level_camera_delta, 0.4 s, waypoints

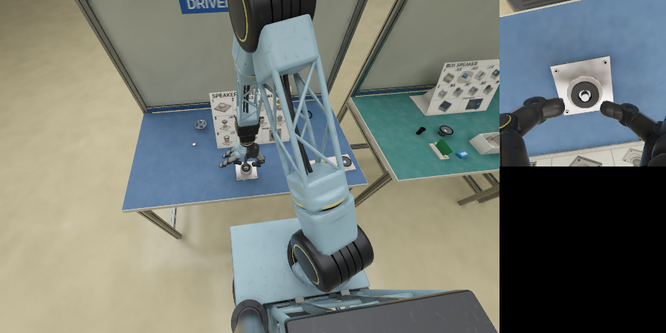R -14 849 534, -1 100 -2, -99 -1 11, 47, tips 0 -36 158, 30 124 157, 0 34 160, -30 121 161. Base. Camera 916, 0 85 52, 100 0 0

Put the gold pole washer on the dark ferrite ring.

R620454505501544499501t500499500i500500500m500500500r500503497 B500500500
